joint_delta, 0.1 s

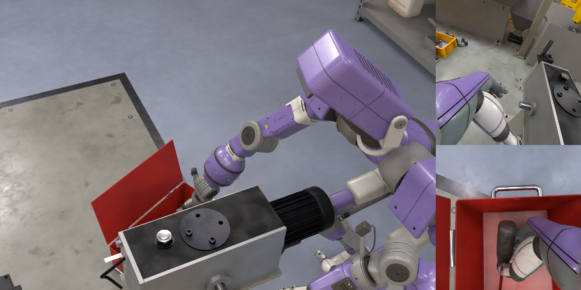R joints 76 35 -91 26 79 -17 -162, 494 -484 87, 73 -26 -63, -66 1 -76, 18, tips 17 31 124, 23 67 126, 6 61 124, -10 43 56. L joints 58 72 11 144 81 -74 96, 489 177 676, 7 -74 -67, -91 -33 27, 96, tips 15 12 123, 21 -106 124, 4 -106 125, -13 -107 122. Torso joints 5. Camera 959 648 1690, -33 -62 -71, -90 43 4

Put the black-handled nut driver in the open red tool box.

R497488510479519497470485t500518494i498485495m500496498r500500500
